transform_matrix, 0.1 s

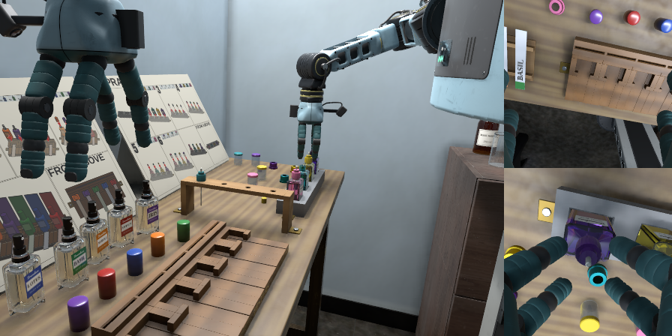R 318 -366 83, 0 0 -100, -2 100 0, 29, tips 19 -22 131, 19 23 130, -19 22 131, -19 -21 131. L 538 284 220, 0 0 -100, 0 -100 0, 112, tips 19 66 131, 19 -66 131, -19 -66 131, -19 66 131. Base. Camera 349 613 301, 11 -96 -27, -99 -13 4
right matrix: -1.000 -0.019 -0.005 0.318 -0.019 1.000 0.002 -0.366 0.005 0.002 -1.000 0.083; gripper: 0.029; thumb: 0.019 -0.022 0.131; index: 0.019 0.023 0.130; middle: -0.019 0.022 0.131; ring: -0.019 -0.021 0.131
left matrix: 1.000 0.000 -0.002 0.538 0.000 -1.000 0.001 0.284 -0.002 -0.001 -1.000 0.220; gripper: 0.112; thumb: 0.019 0.066 0.131; index: 0.019 -0.066 0.131; middle: -0.019 -0.066 0.131; ring: -0.019 0.066 0.131
base: 0.000 0.000 0.000

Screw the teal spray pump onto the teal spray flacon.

right matrix: -1.000 -0.019 -0.004 0.318 -0.019 1.000 0.002 -0.366 0.004 0.002 -1.000 0.086; index: 0.019 0.022 0.130; ring: -0.019 -0.022 0.131
left matrix: 1.000 0.001 -0.002 0.538 0.001 -1.000 0.001 0.284 -0.002 -0.001 -1.000 0.220
